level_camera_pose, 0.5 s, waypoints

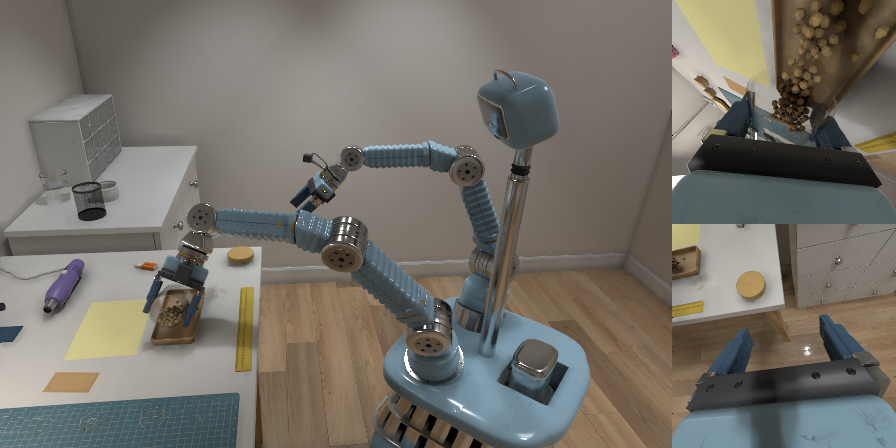R -105 620 1344, -71 70 -9, -13 -1 99, 94. L -361 678 906, -34 76 -55, 92 38 -3, 78. Camera 738, 1 44 90, 100 -2 0
R474655586429570491487499599094 L410670476466576445592538497078

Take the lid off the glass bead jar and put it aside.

L410669471467572439592538494068
